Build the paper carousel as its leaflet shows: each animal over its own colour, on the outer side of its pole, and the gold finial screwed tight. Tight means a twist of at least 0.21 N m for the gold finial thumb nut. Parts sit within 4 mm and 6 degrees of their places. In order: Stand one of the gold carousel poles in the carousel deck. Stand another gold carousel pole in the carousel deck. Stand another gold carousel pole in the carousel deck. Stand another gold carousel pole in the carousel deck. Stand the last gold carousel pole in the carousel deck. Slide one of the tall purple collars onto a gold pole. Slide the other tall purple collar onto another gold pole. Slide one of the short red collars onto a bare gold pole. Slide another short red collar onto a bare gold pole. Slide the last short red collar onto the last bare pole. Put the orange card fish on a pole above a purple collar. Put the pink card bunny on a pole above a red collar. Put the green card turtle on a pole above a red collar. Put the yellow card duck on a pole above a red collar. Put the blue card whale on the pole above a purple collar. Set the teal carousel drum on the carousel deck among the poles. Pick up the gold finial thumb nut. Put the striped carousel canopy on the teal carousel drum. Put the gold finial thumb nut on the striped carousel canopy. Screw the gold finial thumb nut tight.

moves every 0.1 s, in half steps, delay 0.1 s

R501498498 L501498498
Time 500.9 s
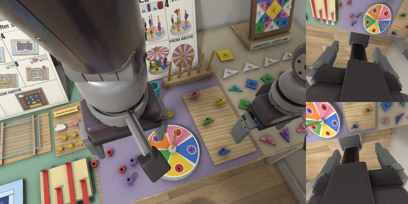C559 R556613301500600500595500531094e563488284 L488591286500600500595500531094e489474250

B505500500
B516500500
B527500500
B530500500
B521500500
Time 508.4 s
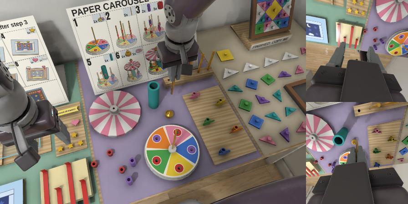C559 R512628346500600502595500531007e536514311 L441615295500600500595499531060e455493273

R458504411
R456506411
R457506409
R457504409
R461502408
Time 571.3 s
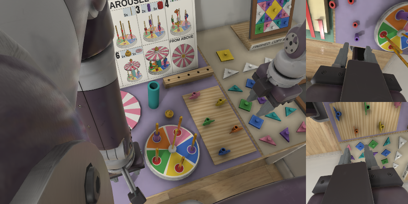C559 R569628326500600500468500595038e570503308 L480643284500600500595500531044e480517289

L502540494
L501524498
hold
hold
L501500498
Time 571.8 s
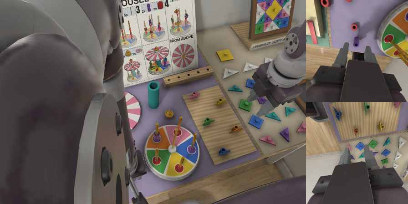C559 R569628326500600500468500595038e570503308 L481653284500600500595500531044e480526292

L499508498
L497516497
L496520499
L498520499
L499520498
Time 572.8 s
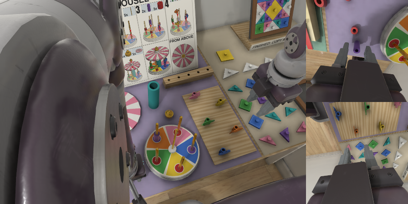C559 R569628326500600500468500595038e570503308 L480660284500600500595500531044e479534293

L501498498500500500460
L501498498500500500473
hold
hold
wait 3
L498482499
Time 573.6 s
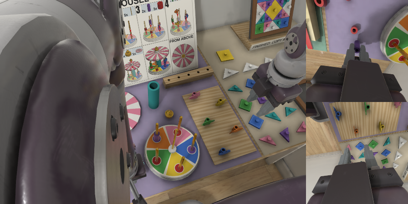C559 R569628326500600500468500595038e570503308 L480660284500600500595500531016e480533293

L498462499
L498442499
L498430499
L499422498
L504420499
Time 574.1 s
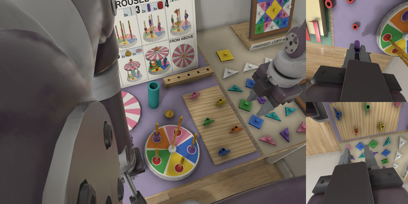C559 R569628326500600500468500595038e570503308 L480645284500600500595500531016e479518289

L516422500500502500500
L530426504500504500500
L538428506498506499500
L542432507498508499500
Re501500498 L549446512499510498500e541448478
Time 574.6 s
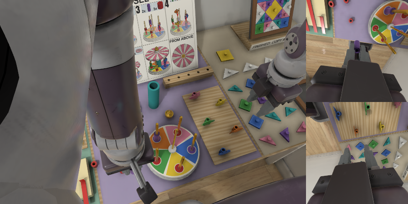C559 R569628326500600500468500595038e570504308 L488626285500600500596500528016e487499280

L556462514501512498500
L565480520500516500500
L572492524500518500500
L576498525500518500500
L575498523500518500500
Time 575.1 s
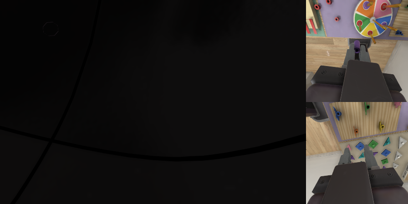C559 R569628326500600500468500595038e570504308 L504620291500600500599500514016e501495278

L565498518501516498500
L558498514501514498500
L554498515501512498500
L553498525501512498500
L551500539501510498500
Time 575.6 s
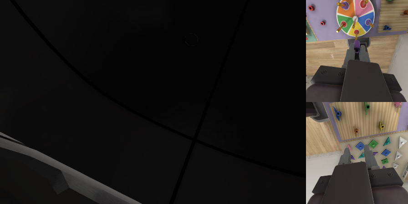C559 R569628326500600500468500595038e570504308 L520620297500600500600500502016e511496277

L538504550500508500500
L522508554
L509516542
L503522519
L499516504
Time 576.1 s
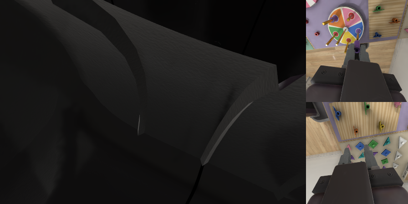C559 R569628326500600500468500595038e570504308 L526624308500600499600500498016e514503282

L499506498
hold
hold
hold
L498500499
L500500500
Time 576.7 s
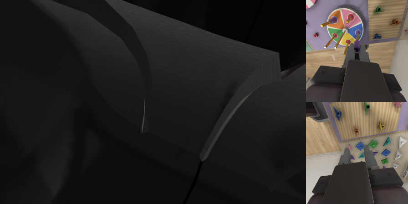C559 R569628326500600500468500595038e570504308 L526625308500600500600500498016e514504283

L500500500
hold
L498502499
L498504499
L499506498
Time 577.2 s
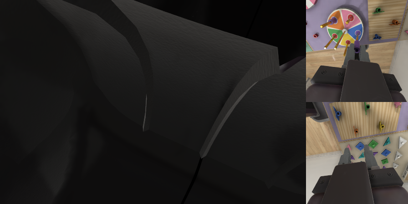C559 R569628326500600500468500595038e570504308 L526625308500600500600500498016e514504283

L499506498
L499508498
L499508498
L499508496
L499508496
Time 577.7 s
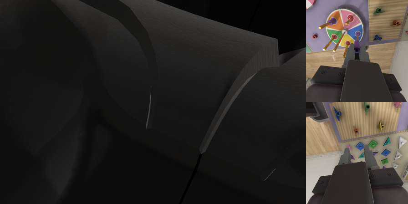C559 R569628326500600500468500595038e570504308 L526628308500600500600500498016e515506284

L501510496
L501510496
L502508494
L502508494
L499510496
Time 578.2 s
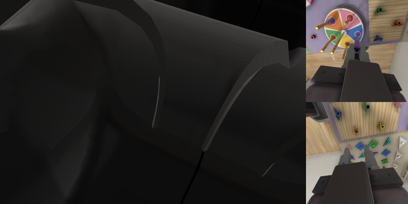C559 R569628326500600500468500595038e570504308 L527631308500600500600500498016e516509285

L499510496
L499510496
L501510496
L501510496
L500510494
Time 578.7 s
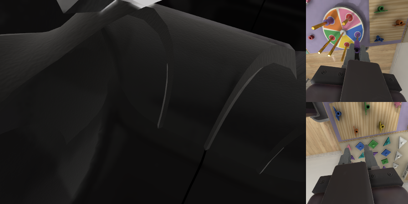C559 R569628326500600500468500595038e570504308 L527634307500600500600500498016e516511286

L500510494
L499510496
L499510496
L499510498
L499510498
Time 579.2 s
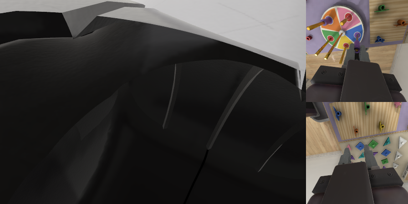C559 R569628326500600500468500595038e570504308 L527637307500600500600500498016e517514287

L499510498
L499510498
L499510498
L499512498
L499512498
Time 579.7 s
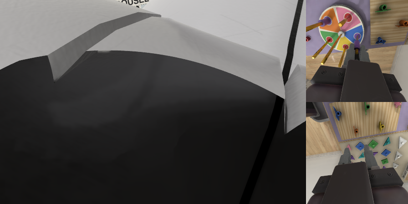C559 R569628326500600500468500595038e570504308 L527640307500600500600500498016e518517288

L499510498
L499510498
L499510498
L498510499
L498510499
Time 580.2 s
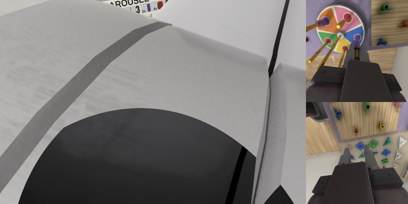C559 R569628326500600500468500595038e570504308 L527643307500600500600500498016e518519288

L499510498
L501508496
L501508498
L498510499
L498510499
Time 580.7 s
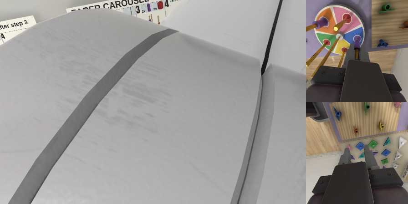C559 R569628326500600500468500595038e570504308 L527646307500600500600500498016e518522289

L499510498
L499510498
L499510498
L501510498
L501510498
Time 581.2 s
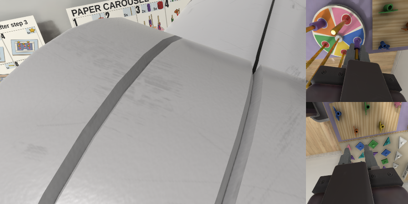C559 R569628326500600500468500595038e570504308 L527650307500600500600500498016e519525290

L501510498
L499510498
L499508498
L499506498
L499504498
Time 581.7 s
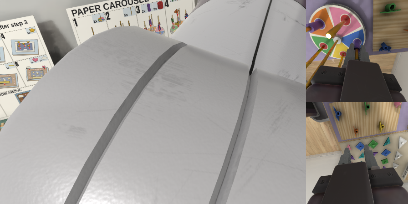C559 R569628326500600500468500595038e570504308 L527652307500600500600500498016e519528290

L499504498
L501504498
L501504498
L499498498
hold
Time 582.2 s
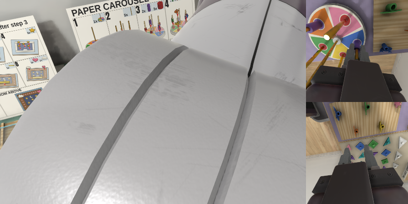C559 R569628326500600500468500595038e570504308 L527653307500600500600500498016e519529290

hold
hold
hold
hold
L501498498500500500518
hold
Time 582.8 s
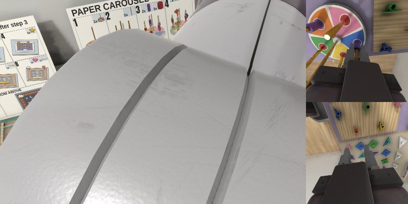C559 R569628326500600500468500595038e570504308 L527653307500600500600500498016e519528290

hold
hold
L497482497
L497452497
L497428497
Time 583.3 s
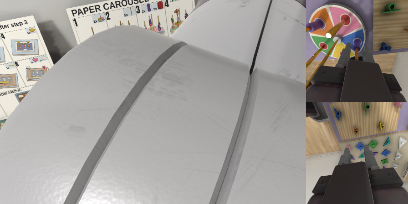C559 R569628326500600500468500595038e570504308 L527649307500600500600500498034e518524290

L497422495
L497424495
L499424498
L498442499
L499470498
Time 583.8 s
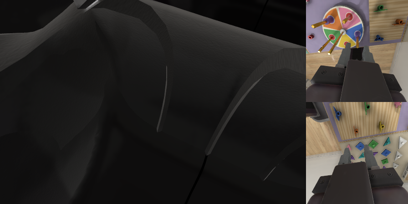C559 R569628326500600500468500595038e570504308 L527631307500600501600500498034e516510285

L499492498
hold
hold
L493494481501494498504
L486488463501486498510
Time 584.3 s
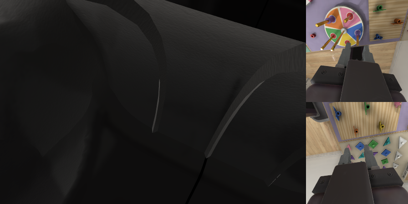C559 R569628326500600500468500595038e570504308 L526629306500600500600500500037e515506283

L470484446500480500500
L453484439500478500500
L433490450500480500500
L420498465500482500500
L413502471499484502500
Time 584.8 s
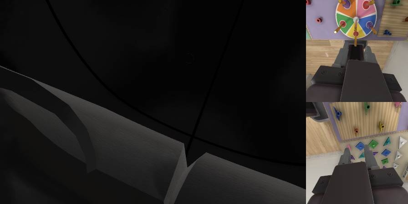C559 R569628326500600500468500595038e570504308 L515626294501600501599499516044e510501280

L411502471499486502500
L413502471500486500500
L414506474500486500500
L419524484498488499500
L428544496
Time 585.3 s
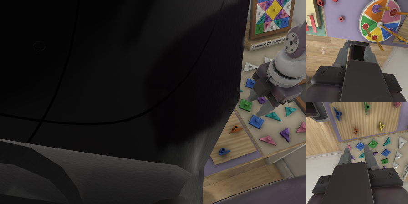C559 R569628326500600500468500595038e571504308 L491629288501600500595499530044e490502284

L440560508499496502500
L448568515
L451572518501500502500
Re501500498 L456574517e455576543
L466570511
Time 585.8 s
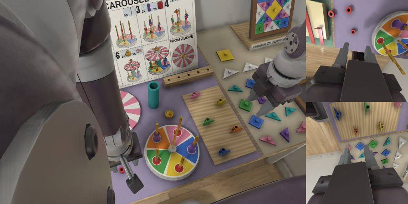C559 R569628326500600500468500595038e570504308 L478645291501600500595500531044e478516290

L476562506
L487550501
L496538499
L501520498
hold
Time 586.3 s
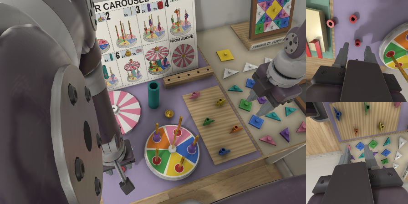C559 R569628326500600500468500595038e571504308 L473659292500600500595500531044e473532296

hold
L502508501
L503520503
L502524501
L501522498
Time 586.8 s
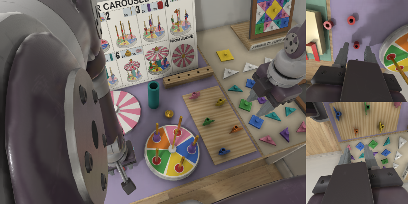C559 R569628326500600500468500595038e571504308 L474662293500600500595500531044e473535296

L501520498
L501520498
L501512498
L499504498
hold
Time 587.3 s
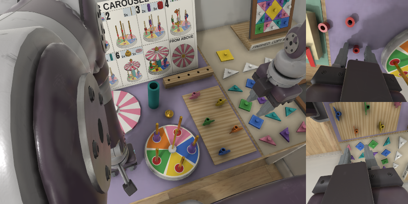C559 R569628326500600500468500595038e571504308 L474666293500600500595500531044e473539297

L501498498500500500460
L501498498500500500460
L501498498500500500460
L501498498500500500484
hold
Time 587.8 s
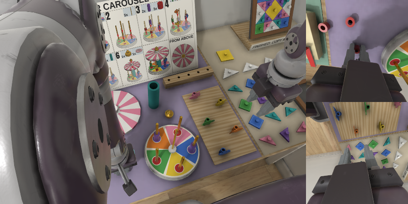C559 R569628326500600500468500595038e570504308 L474666293500600500595500531016e473539297

hold
L499500498
hold
hold
L501498498
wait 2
L501484498
L501466498
L502444499
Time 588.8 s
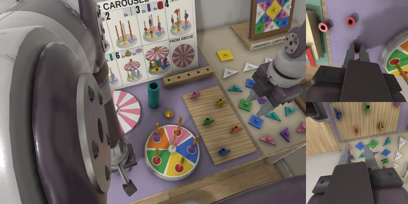C559 R569628326500600500468500595038e570504308 L474664293500600500595500531016e473536296

L505430497
L518426495
L534430491
L543436487
L547440486
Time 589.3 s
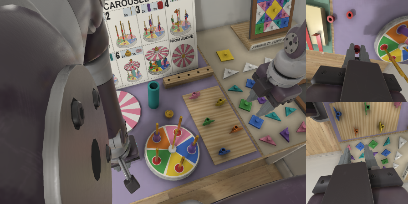C559 R569628326500600500468500595038e570504308 L478648292500600500595500531016e478521294

L550440485
L550440485
L550440485
L551442487
L559458498
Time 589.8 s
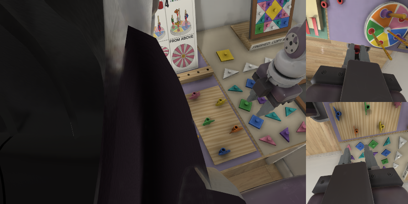C559 R569628326500600500468500595038e570504308 L492631288500600500595500531016e493503286

L566480508
L572494518
L575500521
L569504519
L560506515
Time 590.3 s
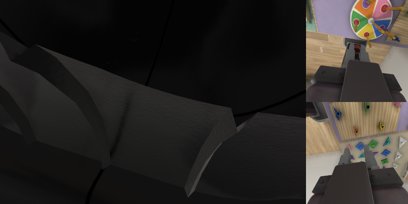C559 R569628326500600500468500595038e570504308 L510627291500600500595500531016e508501283

L540514511
L519520505
L506516502
hold
hold
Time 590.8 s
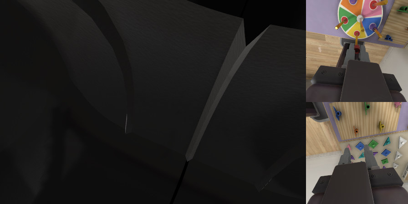C559 R569628326500600500468500595038e570504308 L517631293500600500595500531016e513505284

hold
L497498495
L495500495
L495502495
L497504497
